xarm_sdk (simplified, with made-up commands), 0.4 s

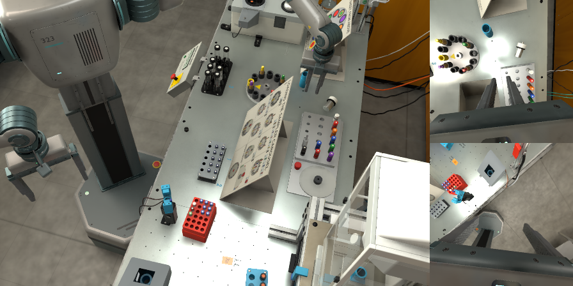R 494 -170 1304, 0 0 -100, 0 -100 0, 128. L 361 759 1070, -1 -1 -100, 67 74 -1, 29. Base. Camera 1128 -26 2254, -50 24 -83, 44 90 0
right.set_servo_cartesian([493.5, -169.7, 1304.0, 179.9, 0.1, 0.0])
right.set_gripper_position(850)
left.set_servo_cartesian([361.0, 759.3, 1070.1, -179.3, 0.1, 138.1])
left.set_gripper_position(193)
base.move(0.0, 0.0, 0.0)

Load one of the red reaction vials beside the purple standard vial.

right.set_servo_cartesian([493.3, -170.0, 1304.2, 179.9, 0.1, 0.0])
left.set_servo_cartesian([462.3, 806.6, 1030.3, -179.8, -0.1, 138.1])
base.move(0.0, -0.1, 0.0)
